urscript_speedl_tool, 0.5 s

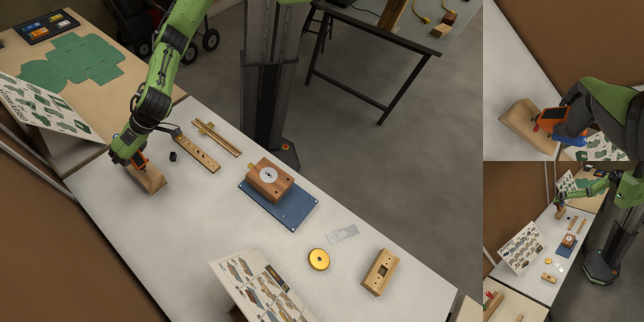R -327 621 422, -29 90 32, -65 6 -76, 36, tips 15 19 125, 22 70 125, 4 70 125, -13 69 122. Base. Camera 806, 0 84 54, 100 -1 0

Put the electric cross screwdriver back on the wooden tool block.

speedl(in_tool([0.005, -0.002, 0.006, -0.02, -0.01, -0.04]), a=5)
rq_move(200)
set_thumb([0.000, 0.000, 0.000])
set_index([0.000, 0.000, 0.000])
set_middle([0.000, 0.000, 0.000])
set_ring([0.000, 0.000, 0.000])
set_base([0.000, 0.000, 0.000])
